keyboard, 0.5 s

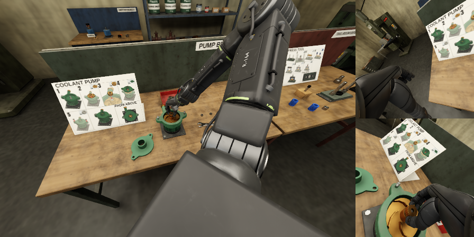R -35 468 464, -4 100 -4, -72 0 69, 19, tips 11 20 104, 20 52 106, 5 51 105, -8 34 49, -18 33 44. L -476 293 121, 0 100 0, 83 0 -56, 81, tips 13 10 103, 18 -89 104, 3 -90 105, -11 -90 102, -24 -88 86. Base. Head -56 48. Camera 598, 0 74 67, 100 0 0

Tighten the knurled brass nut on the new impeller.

R> d2 f1 s1 k1 e50 j6 x15 ring -1 1 -1 little 0 1 -1
